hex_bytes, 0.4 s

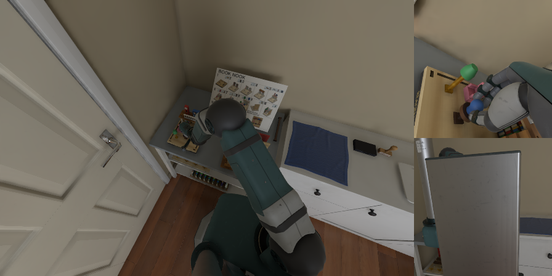R -127 813 507, -8 97 24, -56 -24 79, 15, tips 15 32 124, 24 63 125, 6 61 125. Base. Head 24 60. Camera 1653, 0 86 50, 100 0 0

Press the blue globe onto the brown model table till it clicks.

8008127CC800800800FF37FF7F980C80080080080080E803800800800800800
